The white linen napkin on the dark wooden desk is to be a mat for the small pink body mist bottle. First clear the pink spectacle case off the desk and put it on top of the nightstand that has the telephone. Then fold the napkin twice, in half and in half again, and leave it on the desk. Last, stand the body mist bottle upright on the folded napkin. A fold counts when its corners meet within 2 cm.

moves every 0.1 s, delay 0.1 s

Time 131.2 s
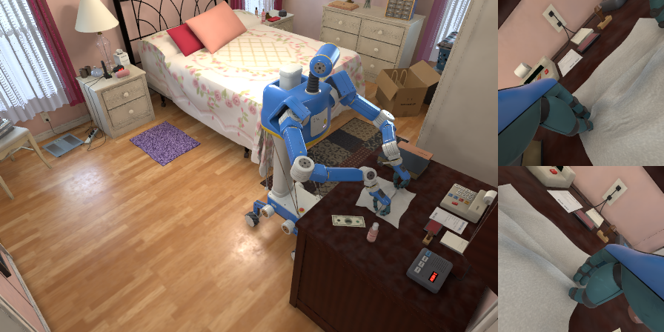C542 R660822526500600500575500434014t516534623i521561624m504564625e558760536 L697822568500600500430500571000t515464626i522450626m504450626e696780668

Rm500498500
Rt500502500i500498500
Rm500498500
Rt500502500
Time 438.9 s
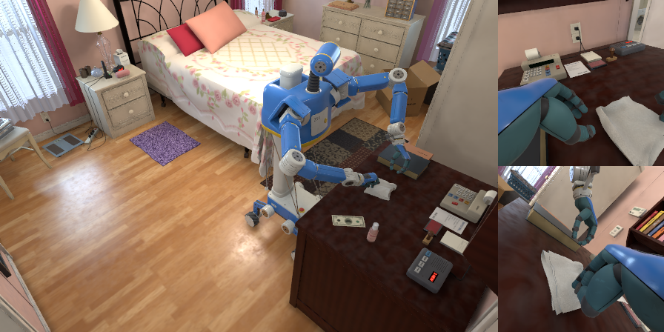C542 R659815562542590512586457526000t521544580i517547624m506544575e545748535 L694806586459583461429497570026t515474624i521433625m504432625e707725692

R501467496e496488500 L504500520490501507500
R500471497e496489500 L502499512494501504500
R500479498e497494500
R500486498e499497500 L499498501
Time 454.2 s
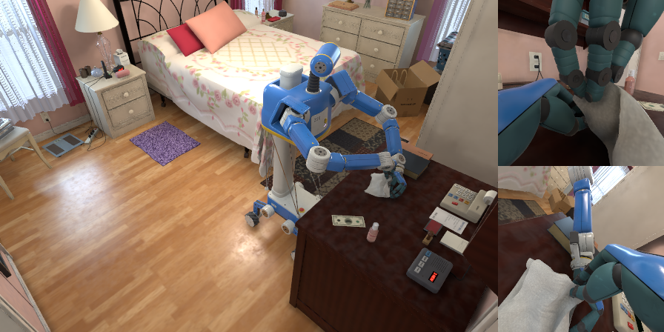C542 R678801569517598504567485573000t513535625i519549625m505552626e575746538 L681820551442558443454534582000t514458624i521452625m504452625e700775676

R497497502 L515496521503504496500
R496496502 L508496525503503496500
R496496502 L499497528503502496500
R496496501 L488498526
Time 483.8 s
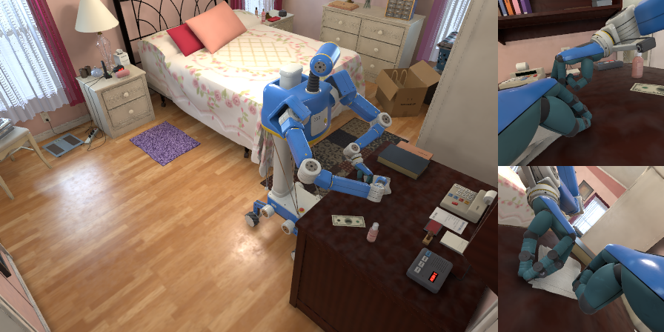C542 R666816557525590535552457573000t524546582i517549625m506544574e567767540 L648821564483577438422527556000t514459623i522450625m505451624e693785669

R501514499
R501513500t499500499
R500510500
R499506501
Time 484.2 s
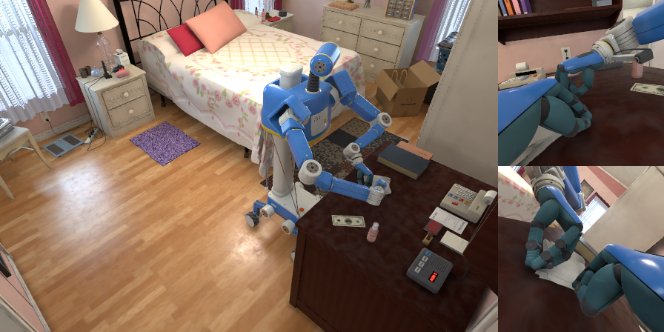C542 R667821557525590536552456573000t522545580i517548625m506544574e569770542 L648821564483577438422527556000t514459623i522450625m505451624e693785669

hold
R497501501
R496501501
R496501501i500499500
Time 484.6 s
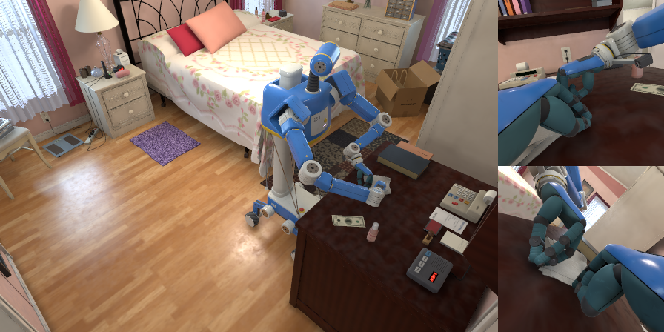C542 R666823557525590536552456573000t521545580i517548625m506544574e569771542 L648821564483577438422527556000t514459623i522450625m505451624e693785669

R496501501 Lt501497499i499505498m500502500
R497501501 Lt501491497i498509497m500504499
Ri500498499 Lt502486495i498512495m500506498
hold
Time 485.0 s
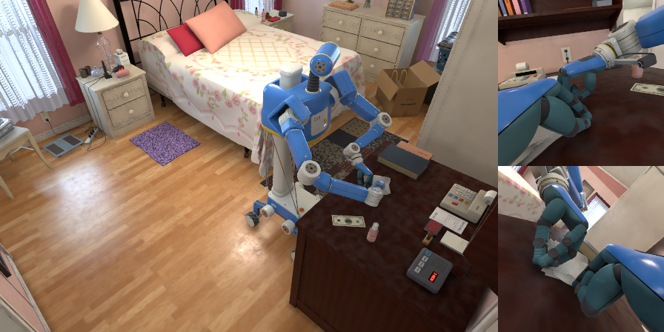C542 R665823557525590536552456573000t521545580i517549625m506544574e567771542 L648821564483577438422527556000t514459623i522451625m504452625e693785669

Lt503486495i498511495
hold
hold
R498499500
R499497500
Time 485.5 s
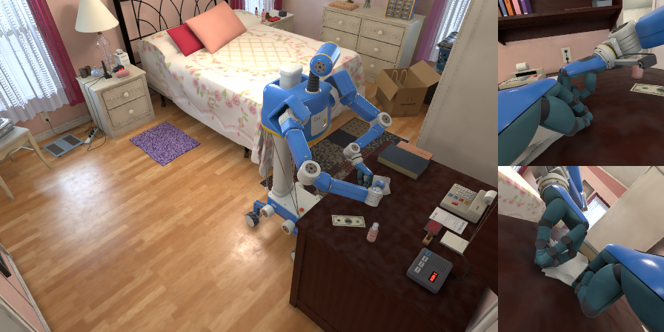C542 R665823557525590536552456573000t521544580i517546624m506544574e567771542 L648821564483577438422528556000t514457623i523453625m504452625e693785669

R500495501
R502493503i500501500
R503495503
R503498502
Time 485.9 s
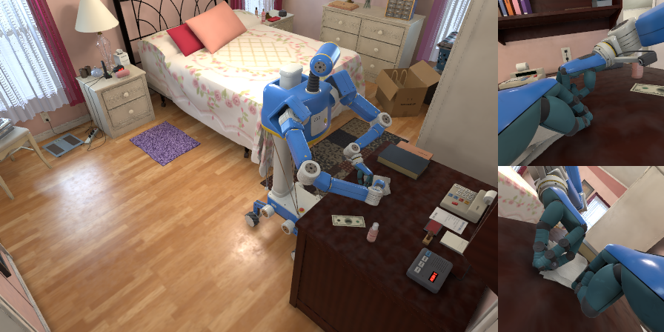C542 R665821558525590535552457573000t521544580i518545624m506544574e567770541 L648821564483577438422527556000t514457623i523453625m504452625e693784669

R502502501i500501500
R501504501
R500504501
R500502500
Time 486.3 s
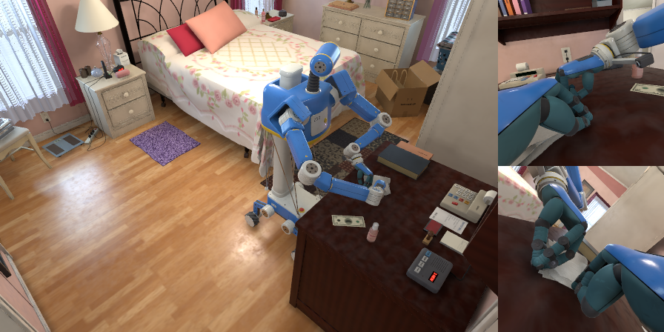C542 R666823558525590536552456573000t521544580i518545623m506544574e568771542 L648821564483577438422527556000t514457623i523453625m504453625e693784669

R499501500i499503501
R498501501i500501500
R496501501i499502501
R496501501i499503501
R496501501
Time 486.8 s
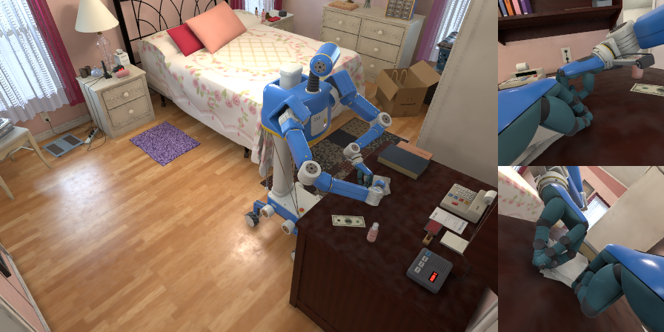C542 R666823558525590536552456573000t521544580i518546624m506544574e567771542 L648821564483577438422528556000t514457623i523453625m504452625e693784669

R496501501i499503501
hold
hold
hold
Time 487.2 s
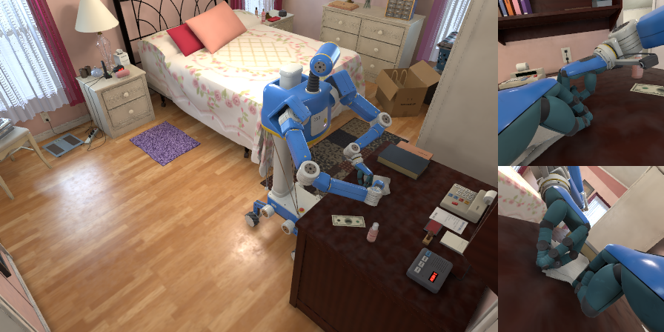C542 R665823558525590535552456573000t521544580i517549625m506544574e566771542 L648821564483577438422528556000t514457623i523453625m504452625e693785669

R500496501i500499500
R501492500e502494498
R501492500
Ri500499500
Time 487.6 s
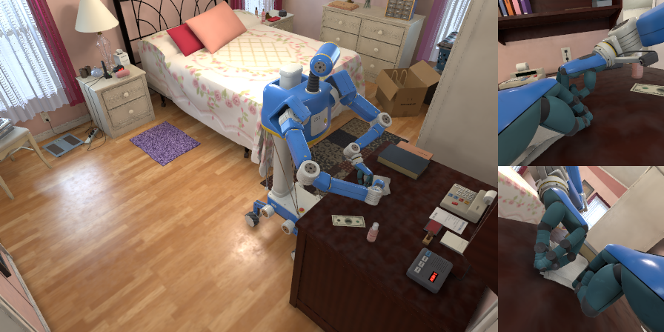C542 R665821558525590535552457573000t521544580i517549625m506544574e566770541 L648821564483577438422528556000t514457623i523453625m504453625e693785669

R500498500500500499500
hold
R500499501
R500494500 L500499501
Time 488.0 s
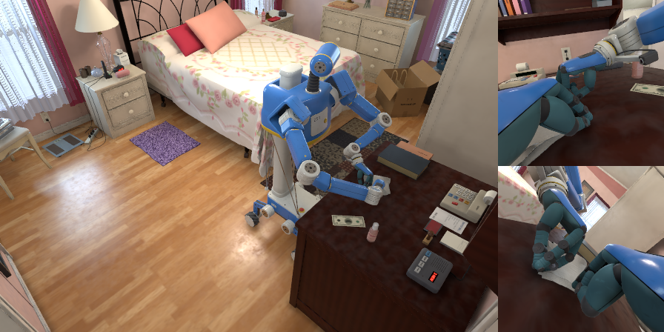C542 R665821558526590535552456573000t521544580i517547624m506544574e566770541 L648821564483577438422527556000t514457623i523453625m504453625e693785669

R500486498 L500496501e501496498
R499477493500502501500 L500492501e502494497
R496472488500507503500 L500487501e503493497
R493472481499513504500 L501484503e504492500
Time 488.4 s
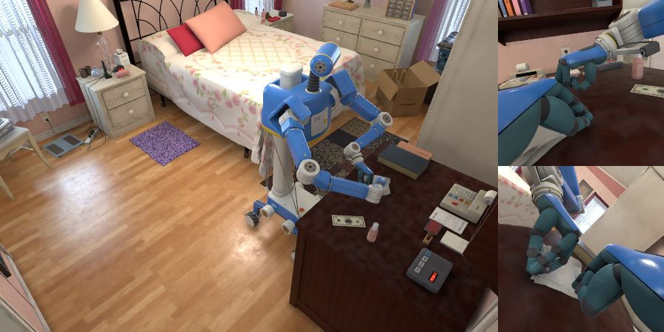C542 R665816556526590535553456573000t521544580i517547624m506544574e565767540 L648820564483577438421527556000t514457623i523453625m504453625e693783669

R490474476499517504500 L502484505e506491503
R489476474500518505500 L505484509500502500500
R489477474500518505500 L510486513500503500500t502494499i497503499m500500499
R490477473500518505500 L514485517500504500500t501499500i498499500m500498500
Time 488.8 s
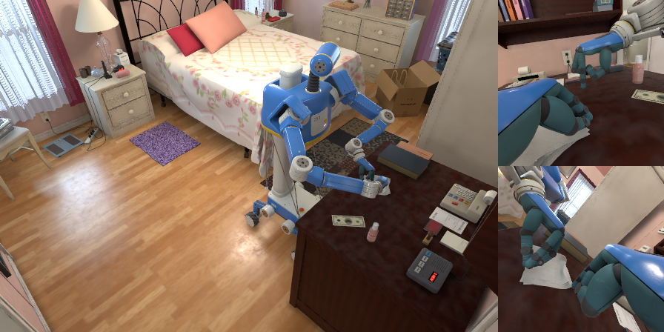C542 R661805545527592528572461558000t521544580i517547624m506544574e556759536 L650813567482577439422527557000t514457623i523453625m504453625e696780670

R490477473499519505500 L516485521500505500500
R489477473499519506500e482473497 L517483523499506500500t501500500i500500499m500499500e517476531
R489478473500518506500e486473498 L518483524500506500500t501499499
R489479472500518505500 L518483523500506500500
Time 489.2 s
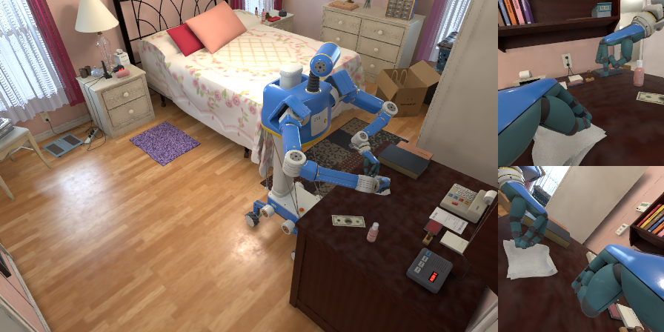C542 R657797535526594521586467539000t521544580i517547624m506544574e547749535 L655808573478577440426527561000t513459624i522452625m504450625e702773681

R489482472499519505500 L518484523500506500500m500501500
R489485473499519505500 L519485523500506500500t501497499
R490487474499518505500 L521486522500506500500
R491490476500518506500 L522488522500506500500t501497499
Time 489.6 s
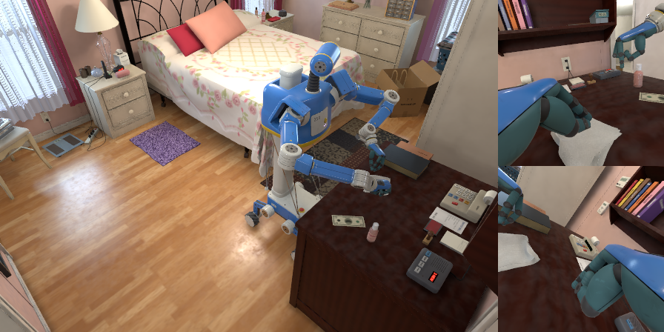C542 R652790521523596514596475512000t521544580i517547624m506544574e541739535 L664801584473577442432527568000t513460624i522452625m504450625e707761695

R492492477500518506500 L523490521500507500500e500470533
R491494477499519506500e500478502 L524491521500508500500e498469533
R491495477499519506500e501478503 L525493520500508500500e495472531
R491495477499518505500e504481502 L526495520500508501500e495474527
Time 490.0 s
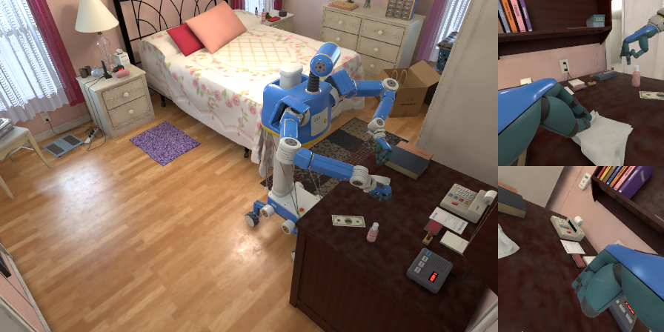C542 R649788511518598508598484486000t521544580i517547624m506544574e540731536 L673798592467577445440527575000t513460623i522452625m504451625e707749710

R491496476499518505500 L527496519500508501500t501498499
R490496475500519505500 L527496518500508500500
R490497474500519506500 L526497518500508500500
R491498475499519506500 L525497518500507500500i501498500
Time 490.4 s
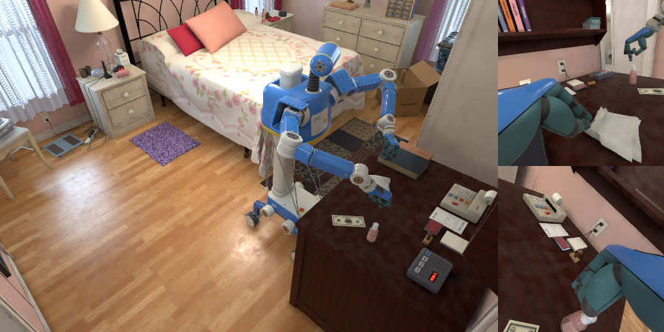C542 R645786500512599504592490461000t521544580i517547624m506544574e541724537 L684797600461577449448527581000t513460623i522452625m504451625e704739720

R491497475499519506500 L525497517500507500500
R491497476499518505500 L521497515500506500500
R491497476499517505500 L518497513500506500500
R493497480499515504500 L513498510500504500500
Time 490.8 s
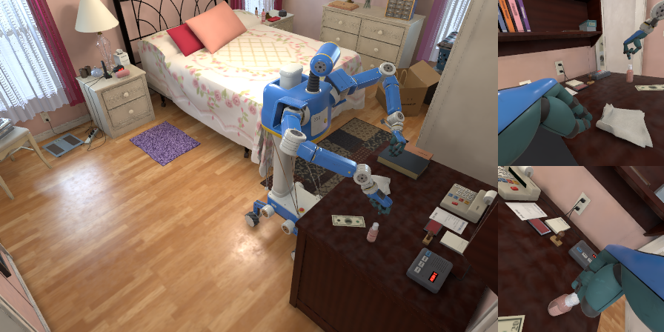C542 R641786490504600501579497439000t521544580i517547624m506544574e544721537 L694796606456577453456527586000t513460623i522453625m504451625e702730723

R494497486500511503500 L508498507500503500500
R496498492500506502500 L504499505i500497500
hold
hold
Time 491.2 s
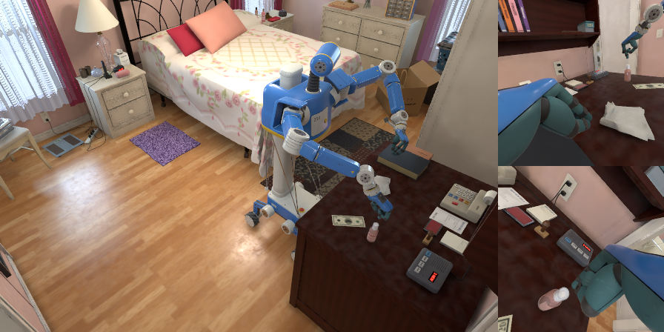C542 R639786484500600500570500429000t521544580i517547624m506544574e547720537 L697795609454576455459527587000t513460623i522453625m504451625e701727724

L499498500
hold
hold
Rt500501507i499510503m500500504
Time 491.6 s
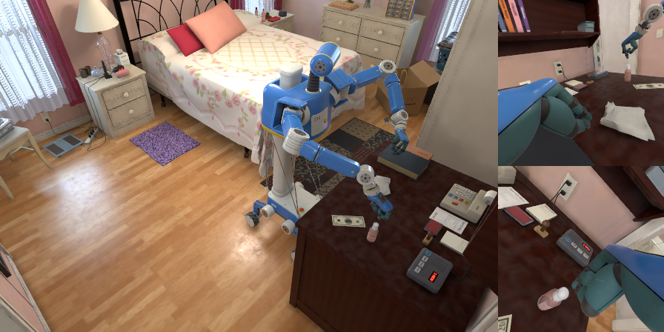C542 R639786484500600500570500429000t521544580i517547624m506544574e547720537 L697795609454576455459527587000t513460623i522452625m504451625e701726724

Rt498493527i498526505m499502521
Rt496470542i499544502m498522542
Rt495447535i503546498m498555545
Rt496452518i503532496m499553529
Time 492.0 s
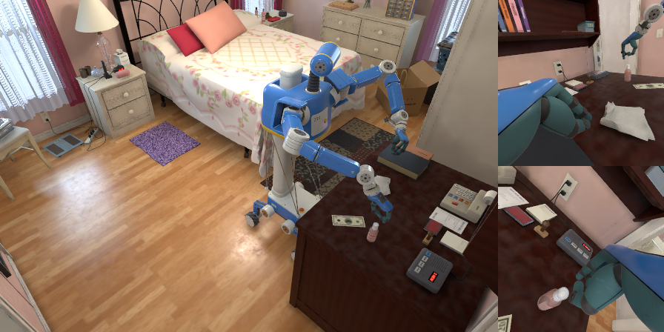C542 R639786484500600500571500429022t518530616i516580629m505553607e547720537 L697795609454577455459527587000t513460623i522452625m504451625e701726724

Rt498470501i502518496m500537508
Rt499488497i503507498m500519499
Ri503503499m500510499 Lt501498499
hold
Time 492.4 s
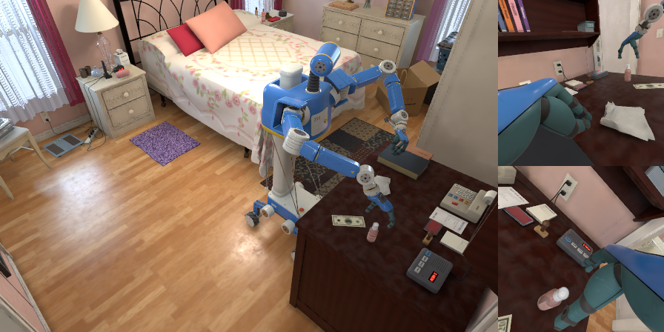C542 R639786484500600500571500429096t515489623i520605624m504603625e547720537 L697795609454577455459527587000t513460623i522452625m504451625e701726724

hold
hold
hold
hold
hold
hold
hold
hold
hold
hold
hold
hold
hold
hold
hold
hold
hold
hold
hold
hold
hold
hold
hold
hold
hold
hold
hold
hold
hold
hold
Li501497500
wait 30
Li500498500
hold
hold
Lt501497500
hold
hold
hold
hold
Li501497500
Lt501498499
hold
hold
hold
hold
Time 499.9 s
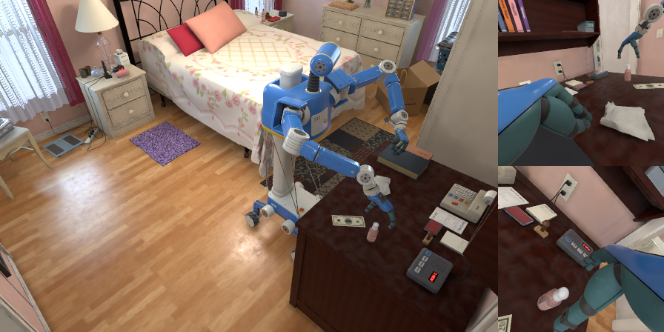C542 R639786484500600500571500429096t515488623i521606624m504606625e547720537 L697795609454577455459527587000t513460623i522453625m504451625e701726724

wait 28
Lt501497499
hold
Li500498500
Li500498500
hold
hold
hold
hold
hold
hold
Lt501498499
Li501497500
hold
hold
hold
hold
hold
hold
hold
hold
R501499506t500511501i500492501m500493500
R504499512500498500500t500517501i500484501m500487500e502496501
R508499521499496499500t500516501i500485501m500487500e501495501
R511500528499494499500t500514500i500487500m500487500e501496501
